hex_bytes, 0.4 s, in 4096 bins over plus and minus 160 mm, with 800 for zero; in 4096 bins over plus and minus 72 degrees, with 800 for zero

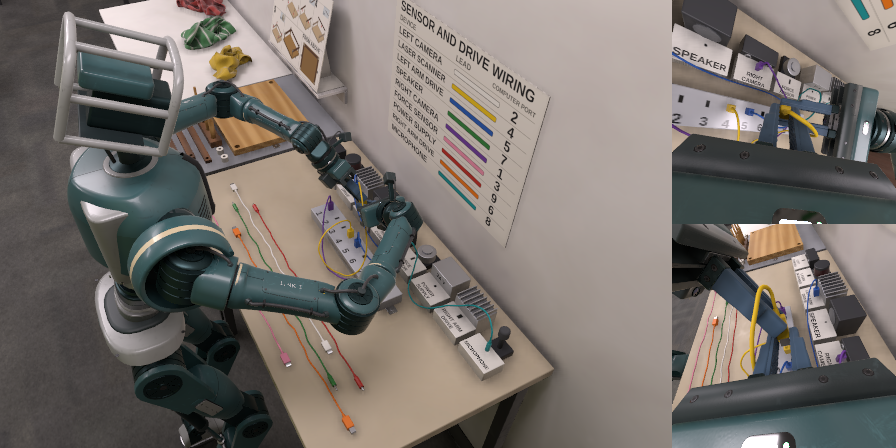R 71 983 1082, -40 51 76, 89 1 46, 16. L 58 963 1095, 63 76 -16, 40 -49 -77, 14. Base. Camera 1167, 0 70 72, 100 0 0

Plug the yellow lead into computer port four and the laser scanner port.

800800800800800800FFF800800800800800800FFF800800800
